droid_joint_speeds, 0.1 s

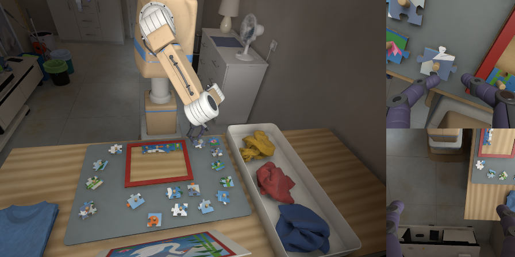R joints 164 -20 -132 71 7 84 147, 278 54 616, 0 0 -100, 0 100 0, 126, tips 0 -74 146, 0 74 147. L joints -32 45 -106 112 75 -46 -118, -164 275 75, 0 0 -100, 89 45 0, 28, tips 0 23 146, 0 -22 146. Torso joints 669. Base. Camera 59 970 805, -21 -71 -68, -98 19 10

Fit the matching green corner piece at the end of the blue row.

[0.00, 0.00, 0.00, -0.02, 0.00, 0.02, 0.00, 0.00, 0.000, 0.000, 0.000, 0.000, 0.000, 0.000, -0.48, -0.09, 0.40, -0.27, -0.18, 0.29, -0.72, 0.77, 0.000, 0.000, 0.000, 0.000, 0.000, 0.000, -0.004, 0.000, 0.000, 0.00]
